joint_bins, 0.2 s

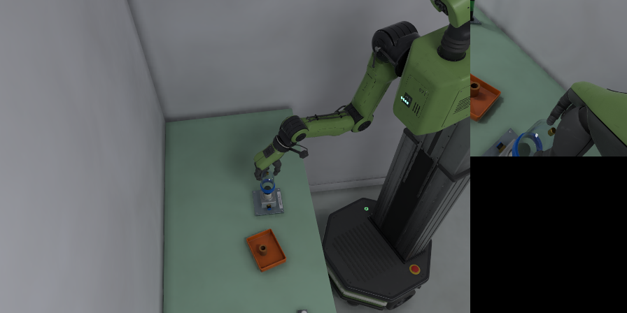R joints 3 6 115 -81 10, 487 -194 189, 0 0 -100, 99 -14 0, 28, tips 15 17 124, 15 75 125, 7 44 64, -11 42 56. Torso joints 854. Camera 883 552 1478, -21 -55 -81, -89 45 -7

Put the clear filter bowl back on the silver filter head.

124 128 118 142 127 33 128 128 128 128 128 128 128 128 128 128 128 128 128
